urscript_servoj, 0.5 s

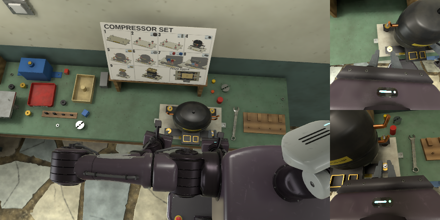R joints 25 0 -119 74 78 -70 -136, 320 76 59, 74 0 -67, 1 -100 1, 12. L joints 21 90 -98 127 24 -29 -113, 291 305 130, 56 -10 -82, -17 -98 0, 32. Torso joints 940. Base. Camera -15 275 1339, 32 2 -95, 5 -100 0
servoj([0.4381, 0.0047, -2.0820, 1.2931, 1.3543, -1.2137, -2.3761]) # right
rq_move(227) # right
servoj([0.3721, 1.5626, -1.7086, 2.2203, 0.4222, -0.5092, -1.9659]) # left
rq_move(180) # left
set_torso([0.940])
set_base([0.000, 0.000, 0.0000])

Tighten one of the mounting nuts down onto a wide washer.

servoj([0.4348, -0.0982, -2.1116, 1.1653, 1.4556, -1.3272, -2.3516]) # right
rq_move(232) # right
servoj([0.3731, 1.5631, -1.7077, 2.2200, 0.4197, -0.5088, -1.9642]) # left
